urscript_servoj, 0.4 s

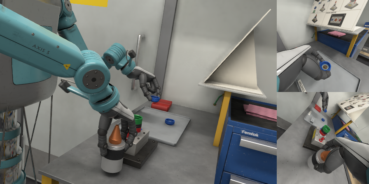R joints 88 49 -108 93 100 -33 -25, 505 -189 69, 0 0 -100, 50 87 0, 43, tips 16 16 124, 25 75 125, 6 75 125. L joints 24 22 -34 119 -12 -89 107, 526 180 121, 56 -35 -75, -53 -85 1, 21, tips 15 -21 124, 15 -70 125, 7 -45 63. Torso joints 366. Base. Camera 662 -709 347, -21 95 -23, 96 25 14
servoj([1.5421, 0.8536, -1.8810, 1.6220, 1.7436, -0.5706, -0.4356]) # right
rq_move(140) # right
set_thumb([0.016, 0.016, 0.124]) # right
set_index([0.025, 0.075, 0.125]) # right
set_middle([0.006, 0.075, 0.125]) # right
servoj([0.4208, 0.3891, -0.5934, 2.0743, -0.2104, -1.5560, 1.8713]) # left
rq_move(199) # left
set_thumb([0.015, -0.021, 0.124]) # left
set_index([0.015, -0.070, 0.125]) # left
set_middle([0.007, -0.045, 0.063]) # left
set_torso([0.366])
set_base([0.000, 0.000, 0.0000])

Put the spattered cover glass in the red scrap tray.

servoj([1.5435, 0.8540, -1.8811, 1.6230, 1.7430, -0.5714, -0.4344]) # right
rq_move(179) # right
set_thumb([0.018, 0.052, 0.113]) # right
set_index([0.022, 0.054, 0.120]) # right
set_middle([0.006, 0.055, 0.118]) # right
servoj([0.3420, 0.5108, -0.4378, 2.0494, -0.1829, -1.5236, 1.9418]) # left
rq_move(240) # left
set_thumb([0.016, -0.035, 0.121]) # left
set_index([0.017, -0.055, 0.122]) # left
set_base([0.000, 0.000, 0.0002])
